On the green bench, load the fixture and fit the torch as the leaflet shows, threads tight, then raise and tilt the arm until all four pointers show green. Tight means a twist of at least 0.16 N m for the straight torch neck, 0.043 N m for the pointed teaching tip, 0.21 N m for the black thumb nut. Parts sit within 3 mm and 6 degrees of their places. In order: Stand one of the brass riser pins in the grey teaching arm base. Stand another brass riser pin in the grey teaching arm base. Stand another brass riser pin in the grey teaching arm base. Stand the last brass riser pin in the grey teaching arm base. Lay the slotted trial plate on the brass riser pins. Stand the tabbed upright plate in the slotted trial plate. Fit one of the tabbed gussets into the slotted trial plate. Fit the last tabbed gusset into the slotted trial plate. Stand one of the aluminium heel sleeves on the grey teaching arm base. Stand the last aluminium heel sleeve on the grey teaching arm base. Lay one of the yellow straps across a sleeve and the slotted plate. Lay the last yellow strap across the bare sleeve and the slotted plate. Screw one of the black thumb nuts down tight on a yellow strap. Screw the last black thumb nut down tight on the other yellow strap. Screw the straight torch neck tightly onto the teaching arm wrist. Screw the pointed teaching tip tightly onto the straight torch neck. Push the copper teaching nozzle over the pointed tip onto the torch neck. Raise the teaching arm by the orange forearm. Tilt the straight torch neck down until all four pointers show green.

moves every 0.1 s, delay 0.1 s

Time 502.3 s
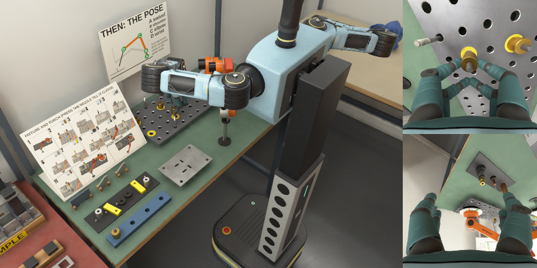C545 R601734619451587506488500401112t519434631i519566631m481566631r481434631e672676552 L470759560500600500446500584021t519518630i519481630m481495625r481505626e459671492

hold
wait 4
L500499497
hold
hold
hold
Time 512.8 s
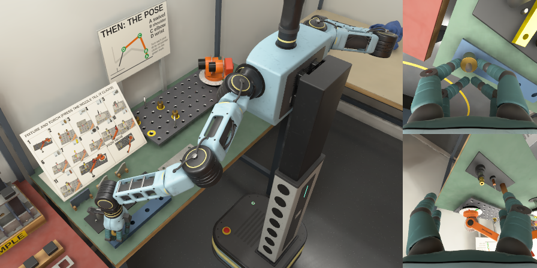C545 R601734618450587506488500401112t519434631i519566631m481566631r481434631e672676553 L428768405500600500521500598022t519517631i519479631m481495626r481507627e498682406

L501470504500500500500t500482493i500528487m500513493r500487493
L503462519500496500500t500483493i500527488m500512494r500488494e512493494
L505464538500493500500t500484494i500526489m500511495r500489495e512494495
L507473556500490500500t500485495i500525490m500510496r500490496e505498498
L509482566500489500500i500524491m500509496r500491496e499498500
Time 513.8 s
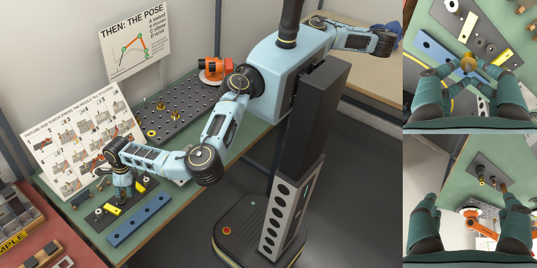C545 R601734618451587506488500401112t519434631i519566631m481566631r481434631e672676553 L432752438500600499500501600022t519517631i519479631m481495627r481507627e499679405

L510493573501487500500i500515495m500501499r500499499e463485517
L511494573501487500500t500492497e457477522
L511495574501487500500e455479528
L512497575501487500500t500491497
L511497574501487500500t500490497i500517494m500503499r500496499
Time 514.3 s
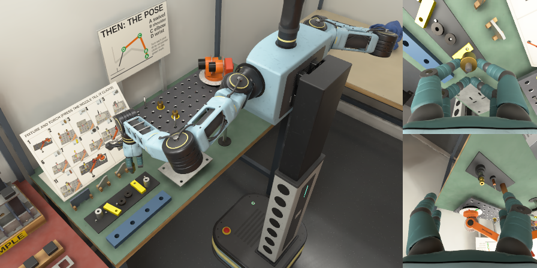C545 R601734618451587506488500401112t519434631i519566631m481566631r481434631e672676553 L436749468499600499481501598022t519517631i519479631m481494627r481508627e483672413

L511497573501487500500t500489496i500519493m500505498r500495498
L511498573501487500500
L511498574501487500500i500518493m500504498r500496498
L511499574501487500500t500490497i500517494
L511498573501487500500m500503499r500497499e472491566
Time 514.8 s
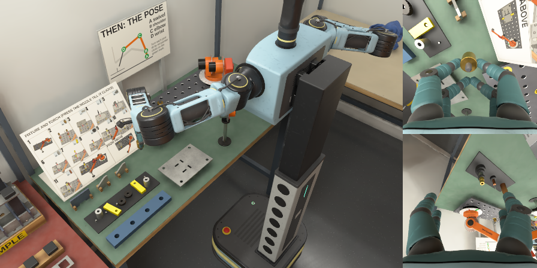C545 R601734618451587506488500401112t519434631i519566631m481566631r481434631e672676553 L440749499500600499463501593022t519517631i519479631m481495627r481507627e464666433

L511500571502488500500e479491564
L510508563502489500500e485498560
L508518551501491500500t500491497i500516495m500502499r500498499e490506553
L506524532501494500500i500515495e494511538
L504526516m500501499r500499499e498510524
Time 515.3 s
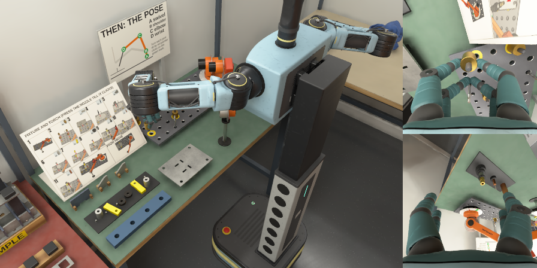C545 R601734619451587506488500401112t519434631i519566631m481566631r481434631e672676553 L444751528500600499448501585022t519517631i519479631m481495628r481508628e455664459

L502518505t500492497i500514495
L500509500
hold
Lt500490497i500517494m500503499r500496499
Lt500489496i500519493m500505498r500495498
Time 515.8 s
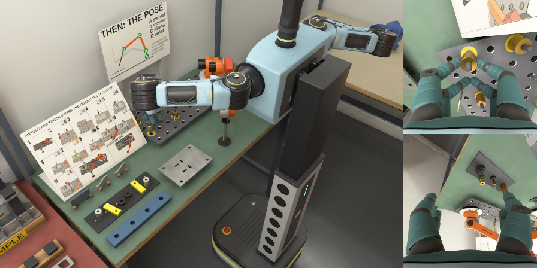C545 R601734618451587506488500401112t519434631i519566631m481566631r481434631e672675553 L445759532501600500446500584022t519518631i519479631m481494627r481508627e455667465

Lr500494498
Lr500495498
Li500518493m500504498r500496498
L501499499
hold
Lt500490497i500517494m500503499r500497499
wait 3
L501499498t500490497r500497499
Lt500491497i500516495m500502499r500498499
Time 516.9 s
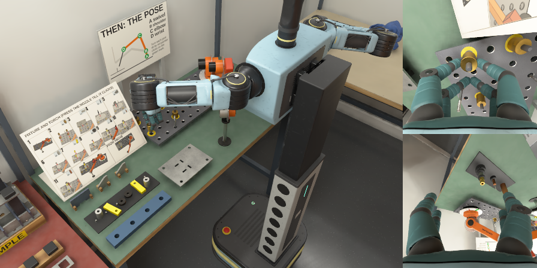C545 R601734619451587506488500401112t519434631i519566631m481566631r481434631e672675553 L445759532500600500446500584022t519518631i519479631m481494627r481508628e455667465

Li500515495
Lm500501499r500499499
hold
Li500514495
Li500515495m500502499r500498499
L501500499500500501500t500490497i500517494m500503499r500497499
L501502500499500502500m500504499r500496499
L502504501499500503500
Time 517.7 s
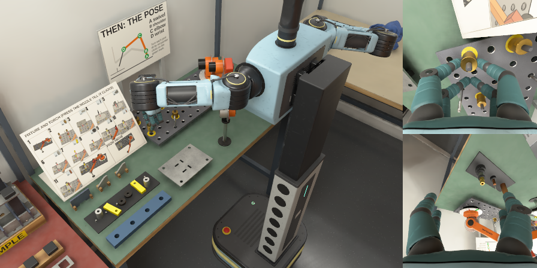C545 R601734619451587506488500401112t519434631i519566631m481566631r481434631e672675553 L445759532500600500446500584022t519518631i519479631m481494627r481508627e455667465

L502504501m500503499r500497499
Lt500491497i500516495m500502499r500498499
L501502499i500515495m500501499r500499499
L501504499t500492497i500514495m500500499
L501506499r500500499
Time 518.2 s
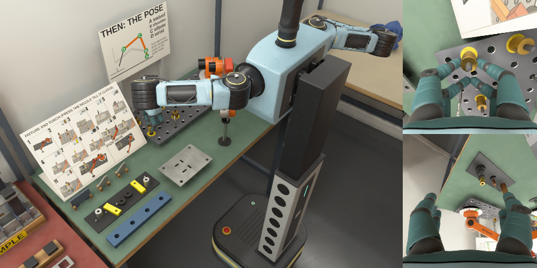C545 R601734619451587506488500401112t519434631i519566631m481566631r481434631e672675553 L445761532498600499446499584022t519518631i519479631m481494628r481508628e455668466

L501506499r500499499
L500506499t500490497i500516494m500503499r500497499
L500506499t500488496i500519493m500506498r500494498
L500506499
L501506499
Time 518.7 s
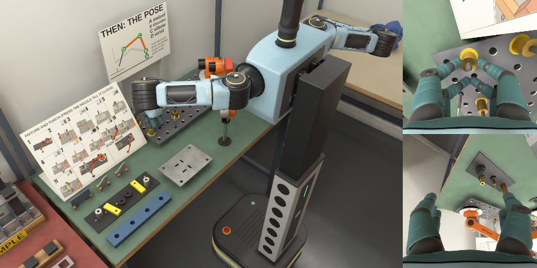C545 R601734619451587506488500401112t519434631i519566631m481566631r481434631e672675553 L445764532498600499446499584022t519518631i519479631m481495627r481507627e455669467

L501506499t500489496i500518493m500504498r500496498
Lt500490497i500517494m500503499r500497499
hold
Li500516494m500502499
Lr500498499
Lt500491497
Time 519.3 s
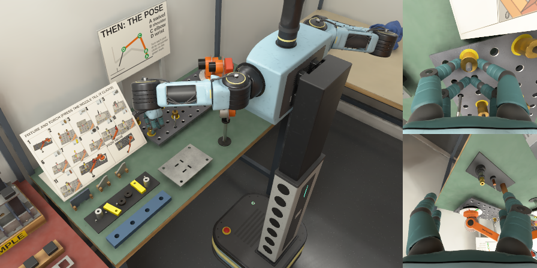C545 R602734619450587506488500401112t519434631i519566631m481566631r481434631e672675553 L445765532497600499446499584022t519518631i519479631m481494627r481508628e455670468

L500499499i500515495m500502499
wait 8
L501501499t500495498i500509497m500501499r500499499
L501502499t500499500i500502500m500501500r500499500
Lt500502500i500498500m500498500r500502500
L501499498t500504500i500496500m500496500r500504500
L503485497t500508500i500492500m500487501r500511501
L505468494501499499500t500516500i500484500m500478503r500520503
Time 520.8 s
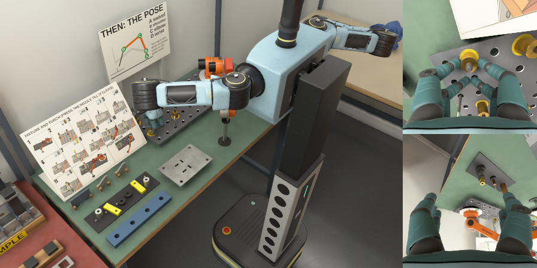C545 R601734619450587506488500401112t519434631i519566631m481566631r481434631e672675553 L445766532498600499446499584027t519520631i519477631m481493628r481509628e455670468

L506456489506493495500t500512500i500490500m500479503r500519503
L506454484512486490500t500507500i500495500m500484502r500515502
L503469479519478482500m500491501
L500487478523472475500i500501500
L497501477524468469500r500503501
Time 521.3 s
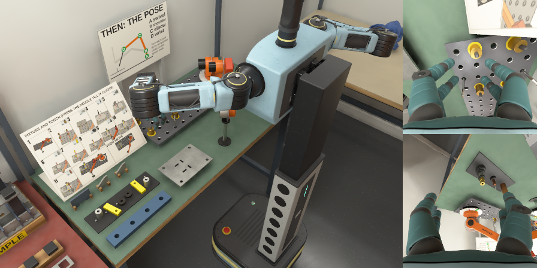C545 R602734619450587506488500401112t519434631i519566631m481566631r481434631e672675553 L448751528506599511435495576051t519534631i519466631m481470631r481530631e456666452

L495506477524467466500m500498500r500502500
L497506477523468464500
L500505477522469463500m500499500
L505503476520470462500
L511501475519470463500
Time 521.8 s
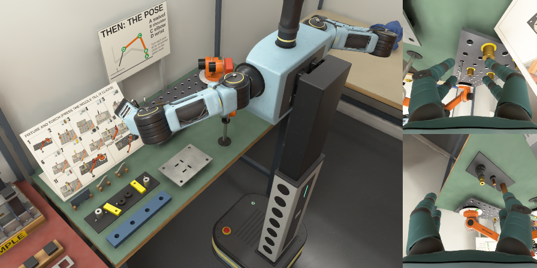C545 R601734618450587506488500401112t519434631i519566631m481566631r481434631e672675553 L448752520536578552410515540051t519534631i519466631m481467631r481533631e463672435

L519498475518471464500
L526495474517472465500
L534492474517473466500
L540490474517474468500
L546487475517475470500
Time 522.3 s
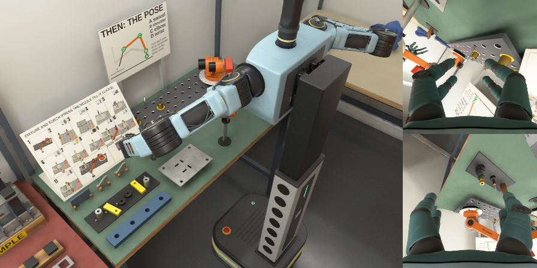C545 R601734618450587506488500401112t519434631i519566631m481566631r481434631e672675553 L457750510539539583418556512051t519534631i519466631m481467631r481533631e470673424

L550486475517476472500
L552485474516478473500
L552487472515480473500
L549490470512481473500
L546495467509482473500
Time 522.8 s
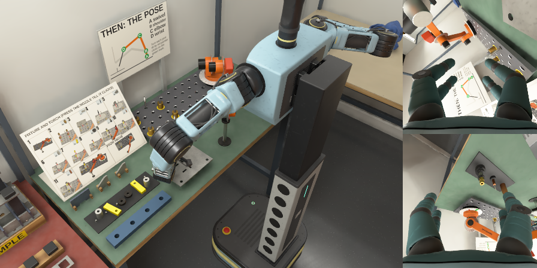C545 R602734618450587506488500401112t519434631i519566631m481566631r481434631e672675553 L477743500517505598445583505051t519534631i519466631m481467631r481533631e477670417

L541500463503482473500
L536506461498482474500
L527512459491481476500
L520517459486480478500
L513521459483478480500
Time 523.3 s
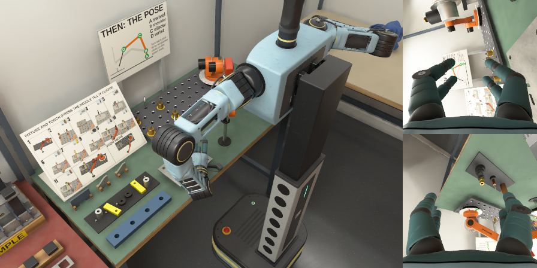C545 R602734618450587506488500401112t519434631i519566631m481566631r481434631e672675553 L493744484489501599479598497051t519534631i519467631m481467631r481533631e479671416

L509524460482476482500
L507526461483474484500
L505528465484473487500
L500532479488478490500e497525507
L494535494492484494500e500527505
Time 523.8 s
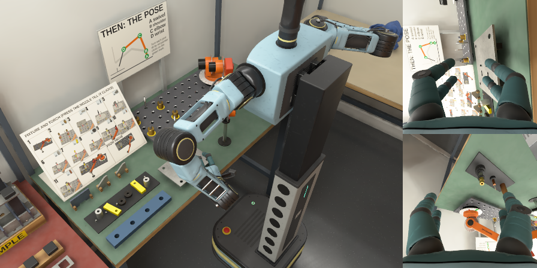C545 R602734618450587506488500401112t519434631i519566631m481566631r481434631e672675553 L497754467460531586511595472051t519534631i519467631m481467631r481533631e479673416

L491533506e502527505
L490527511
L493517510
hold
hold
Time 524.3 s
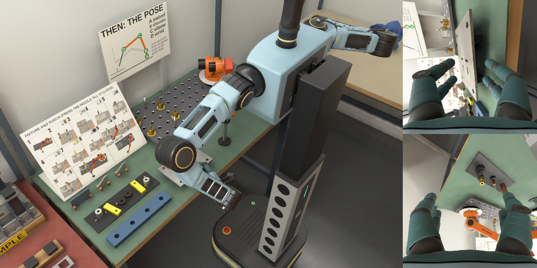C545 R602734618450587506488500401112t519434631i519566631m481566631r481434631e672675553 L493767467450538578520592468051t519534631i519467631m481467631r481533631e479683418

hold
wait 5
L499501501
hold
hold
hold
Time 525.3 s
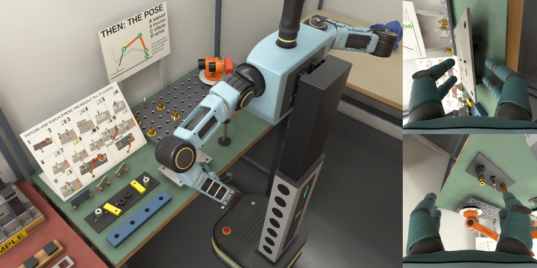C545 R602734618450587506488500401112t519434631i519566631m481566631r481434631e672675553 L493768468450539578520592467051t519534631i519467631m481467631r481533631e479683418

L495500507
L490500515
L486499521
L485499522
L485499522
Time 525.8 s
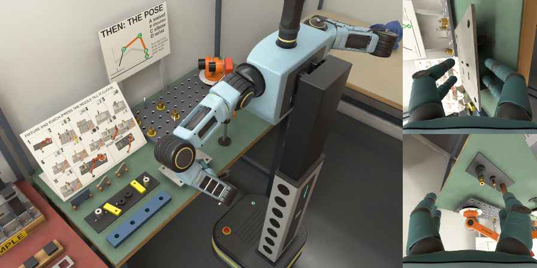C545 R602734618450587506488500401112t519434631i519566631m481566631r481434631e672675553 L490768473450539578521592467051t519534631i519467631m481467631r481533631e478682419

L487498519
L491498514
hold
hold
L499500500
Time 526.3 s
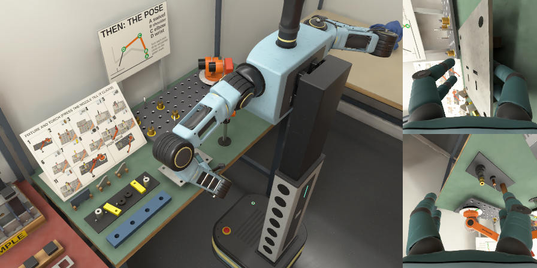C545 R602734618450587506488500401112t519434631i519566631m481566631r481434631e672675553 L486767479450539578521592467051t519534631i519467631m481467631r481533631e477681419

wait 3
Li500508500m500507500
Li500507502m500506502
Li500515497m500515497
Li500515497m500515497
Li500515496m500515496
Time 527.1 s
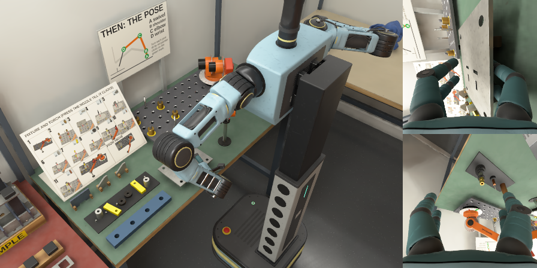C545 R602734618450587506488500401112t519434631i519566631m481566631r481434631e672675553 L486767479450539578520592467044t519534631i519474632m481473632r481533631e477681419

Li500514495m500514495
Li500514494m500514494
Li500513494m500513494
Li500513493m500513493
Li500512492m500512492
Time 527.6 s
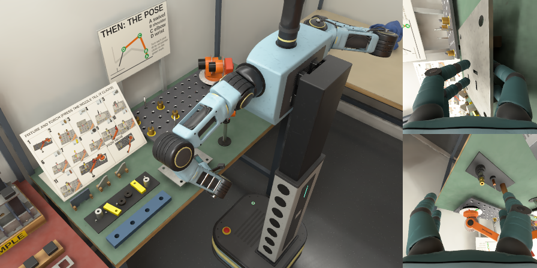C545 R602734618450587506488500401112t519434631i519566631m481566631r481434631e672675553 L486767479450539578520592467023t519534631i519495625m481495624r481533631e477681419

Li500512492m500512492
Li500511491m500511491
Li500510491m500511491
Li500508492m500508492
Lt500483500i500499502m500501500r500491501
